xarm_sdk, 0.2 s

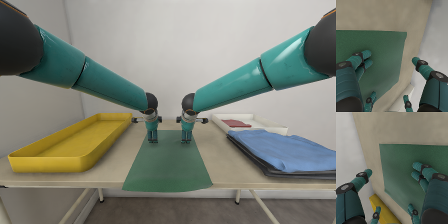R 754 -80 53, 72 0 -69, -69 1 -72, 90, tips 0 -54 146, 12 53 147, -12 53 147. L 757 67 52, 71 -1 -70, 70 -1 71, 90, tips 0 54 145, 12 -53 146, -12 -53 147. Base. Head 0 14. Camera 200 0 287, 97 0 -25, 0 -100 0
right.set_servo_cartesian([754.5, -80.4, 52.6, -134.0, 0.2, -90.4])
right.set_gripper_position(605)
right.move_thumb(0.0, -53.7, 145.6)
right.move_index(11.5, 53.2, 146.5)
right.move_middle(-11.5, 53.2, 146.8)
left.set_servo_cartesian([756.6, 66.7, 52.2, 134.6, 0.1, 88.9])
left.set_gripper_position(607)
left.move_thumb(0.0, 53.9, 145.4)
left.move_index(11.5, -53.4, 146.5)
left.move_middle(-11.5, -53.2, 146.7)
base.move(0.0, 0.0, 0.0)
head.move(0.1, 14.3)

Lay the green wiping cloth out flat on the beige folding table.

right.set_servo_cartesian([761.6, -80.4, 52.8, -132.5, 0.2, -90.4])
right.set_gripper_position(609)
right.move_thumb(0.0, -53.1, 145.2)
right.move_index(11.5, 53.5, 146.4)
right.move_middle(-11.5, 54.0, 147.1)
left.set_servo_cartesian([764.9, 66.7, 51.4, 132.6, 0.0, 88.9])
left.set_gripper_position(619)
left.move_thumb(0.0, 54.1, 145.4)
left.move_index(11.5, -54.2, 146.2)
left.move_middle(-11.5, -54.2, 146.6)
base.move(0.2, 0.0, 0.0)
